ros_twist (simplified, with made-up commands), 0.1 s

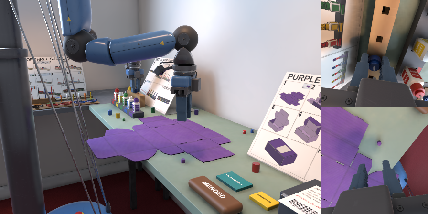R 337 -411 147, 0 0 -100, -77 -64 0, 30. L 502 384 84, 0 0 -100, -100 1 0, 23. Base. Camera -81 -1070 366, 44 86 -24, 89 -46 -1

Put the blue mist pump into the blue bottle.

right_twist: {linear: {x: 0.000, y: 0.000, z: 0.000}, angular: {x: 0.00, y: 0.00, z: 0.00}}
right_gripper: {position: 0.030}
left_twist: {linear: {x: 0.001, y: 0.000, z: 0.063}, angular: {x: 0.00, y: 0.00, z: 0.00}}
left_gripper: {position: 0.000}
cmd_vel: {linear: {x: 0.000, y: 0.000}, angular: {z: 0.00}}
